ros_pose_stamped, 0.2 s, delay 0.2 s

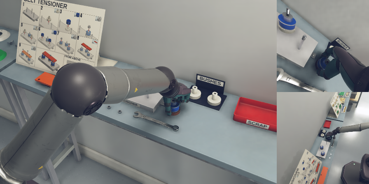R 624 -172 896, 0 0 -100, 100 1 0, 39, tips 15 18 124, 24 71 125, 7 72 125, -10 42 56, -22 42 51. Base. Camera -100 -523 1641, 64 43 -64, 52 -85 -6
pose: {position: {x: 0.6243, y: -0.1721, z: 0.8962}, orientation: {x: -0.704, y: -0.711, z: 0.000, w: 0.001}}
gripper: {position: 0.0389}
thumb: {thumb_x: 0.0152, thumb_y: 0.0178, thumb_z: 0.1242}
index: {index_x: 0.0244, index_y: 0.0711, index_z: 0.1255}
middle: {middle_x: 0.0065, middle_y: 0.0723, middle_z: 0.1254}
ring: {ring_x: -0.0100, ring_y: 0.0423, ring_z: 0.0561}
little: {little_x: -0.0217, little_y: 0.0417, little_z: 0.0509}
base: {forward: 0.0000, left: 0.0000, turn_left: 0.000}

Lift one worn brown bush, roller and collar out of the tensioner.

pose: {position: {x: 0.6241, y: -0.1725, z: 0.9046}, orientation: {x: -0.704, y: -0.711, z: 0.000, w: 0.001}}
gripper: {position: 0.0645}
thumb: {thumb_x: 0.0153, thumb_y: 0.0048, thumb_z: 0.1243}
index: {index_x: 0.0234, index_y: 0.0879, index_z: 0.1256}
middle: {middle_x: 0.0065, middle_y: 0.0873, middle_z: 0.1255}
ring: {ring_x: -0.0100, ring_y: 0.0393, ring_z: 0.0591}
little: {little_x: -0.0207, little_y: 0.0387, little_z: 0.0539}
base: {forward: 0.0000, left: -0.0001, turn_left: 0.000}
